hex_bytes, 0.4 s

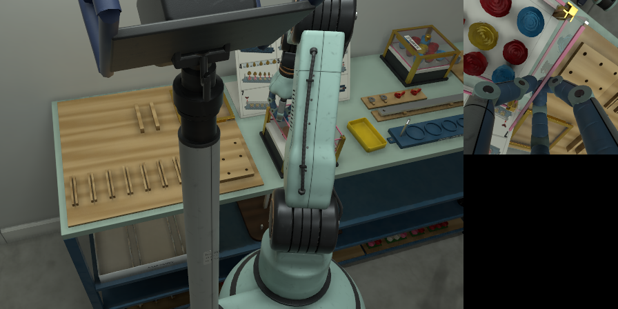R 200 860 905, -3 100 -8, -95 -6 -31, 0, tips 0 -13 145, 6 1 147, -5 1 147. Base. Camera 1030, 5 75 66, 100 -7 0

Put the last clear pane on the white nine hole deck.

8057F88308047EE800FE1800800800800800800800800800800800800
